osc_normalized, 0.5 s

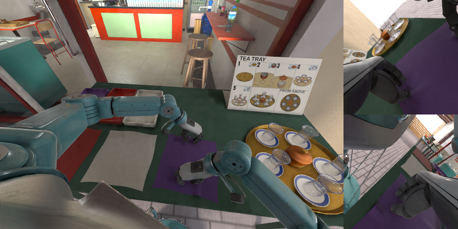R 300 53 27, -1 2 -100, -38 93 2, 21, tips 15 29 125, 21 66 126, 4 63 125. L 470 111 26, 1 -1 -100, -38 93 -1, 20, tips 15 -29 124, 22 -65 126, 4 -63 125. Base. Head 28 46. Camera 142 38 535, 61 33 -72, 47 -88 0

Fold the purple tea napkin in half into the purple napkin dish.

[0.000, 0.000, 0.000, 0.000, 0.000, 0.000, -0.82, -0.002, -0.171, 0.001, 0.000, 0.172, 0.003, 0.000, 0.203, 0.009, 0.000, 0.000, 0.000, 0.000, 0.000, 0.000, -0.78, 0.000, 0.174, 0.002, 0.002, -0.163, 0.000, 0.000, -0.173, 0.001, 0.000, 0.000, 0.000, 0.000, 0.000]
